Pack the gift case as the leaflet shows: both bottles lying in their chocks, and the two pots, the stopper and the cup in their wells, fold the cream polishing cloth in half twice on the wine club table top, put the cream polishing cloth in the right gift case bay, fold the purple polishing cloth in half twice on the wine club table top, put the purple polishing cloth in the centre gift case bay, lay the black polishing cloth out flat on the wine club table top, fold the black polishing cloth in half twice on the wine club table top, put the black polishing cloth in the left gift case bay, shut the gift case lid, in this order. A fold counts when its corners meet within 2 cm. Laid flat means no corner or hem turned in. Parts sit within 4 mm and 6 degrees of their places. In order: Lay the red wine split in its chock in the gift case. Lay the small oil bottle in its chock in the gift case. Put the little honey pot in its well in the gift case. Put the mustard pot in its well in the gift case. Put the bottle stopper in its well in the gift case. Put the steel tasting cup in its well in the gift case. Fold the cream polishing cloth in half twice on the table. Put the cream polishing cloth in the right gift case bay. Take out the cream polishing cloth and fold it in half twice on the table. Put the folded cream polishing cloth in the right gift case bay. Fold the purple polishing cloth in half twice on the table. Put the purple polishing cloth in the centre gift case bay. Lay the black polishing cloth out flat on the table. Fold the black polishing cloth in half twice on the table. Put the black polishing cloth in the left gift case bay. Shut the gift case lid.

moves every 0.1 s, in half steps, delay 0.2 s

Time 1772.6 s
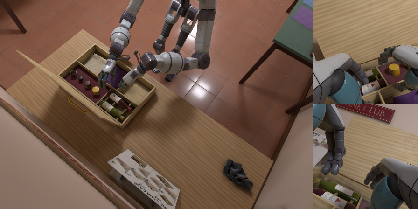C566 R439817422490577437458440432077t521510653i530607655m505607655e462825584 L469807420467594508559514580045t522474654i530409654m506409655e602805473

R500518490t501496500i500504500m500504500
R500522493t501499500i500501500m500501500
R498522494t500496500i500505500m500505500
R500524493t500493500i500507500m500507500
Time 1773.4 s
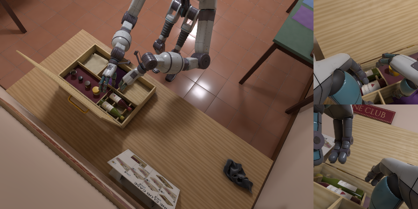C566 R438824419488575435459436435103t521495653i530619655m505618655e466827584 L469807420467594508559514580045t522474654i530409654m506409655e602805473

L500500500
hold
R500502500
R503506498
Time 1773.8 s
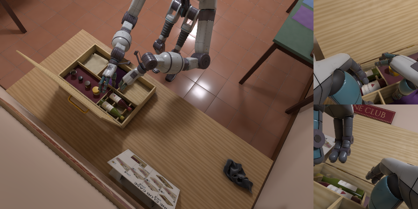C566 R439825419488575434459436435116t521489653i530626655m505626655e466827583 L469807420467594508559514580045t522474654i530409654m506409655e602805473

R505510497
R502512496
R499510498
R500508500
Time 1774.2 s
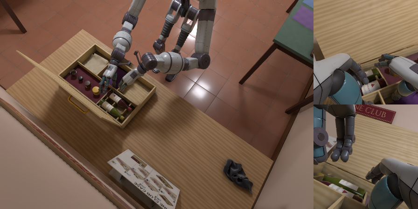C566 R439826419488575434459436435116t521490653i530626655m505626655e467828583 L469807420467594508559514580045t522474654i530409654m506409655e602805473

hold
R500504500
hold
hold
hold
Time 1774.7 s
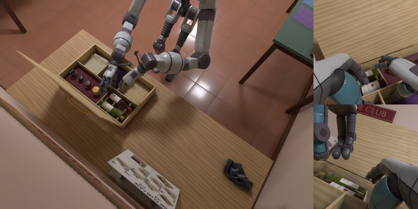C566 R439827419488575435459436435115t521491653i530626655m505626655e468828583 L469807420467594508559514580045t522474654i530409654m506409655e602805473

hold
hold
hold
Rt501499500
hold
Rt501498500
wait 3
R502502499
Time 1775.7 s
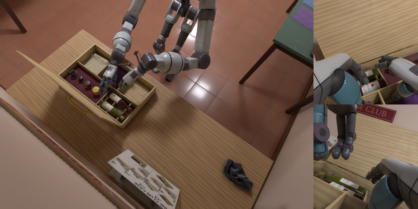C566 R439827419488575435459436434115t521491653i530626655m505626655e467828583 L469807420467594508559514580045t522474654i530409654m506409655e602805473

R505502497
R507502493
R507504493t501498500
R507502493
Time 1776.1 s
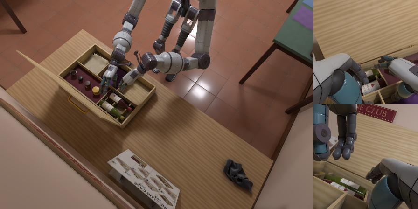C566 R440827418488575435459436434115t521491653i530626655m505626655e467828583 L469807420467594508559514580045t522474654i530409654m506409655e602805473

R509502491
R509502491
R510504493
R510502493
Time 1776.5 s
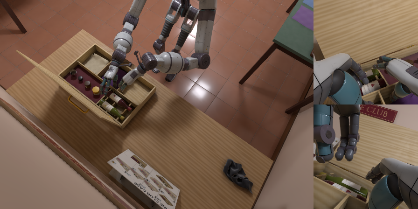C566 R441827417488575435460436434115t521490653i530626655m505626655e469828582 L469807420467594508559514580045t522474654i530409654m506409655e602805473

R508502494
R505502494
R504502495
Rt502499500
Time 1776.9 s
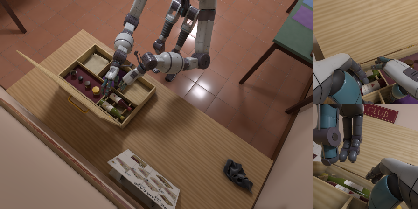C566 R443827416488575435460436434116t521490653i530626655m505626655e470828580 L469807420467594508559514580045t522474654i530409654m506409655e602805473

R502504499
hold
hold
Rt502499500
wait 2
R502502496
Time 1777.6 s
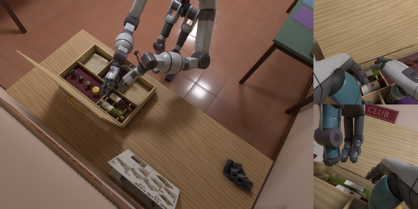C566 R443827416488575435460436434115t521490653i530626655m505626655e471828580 L469807420467594508559514580045t522474654i530409654m506409655e602805473

R504502495
R505502494
R507502495
R508504494t501500500
R507502495
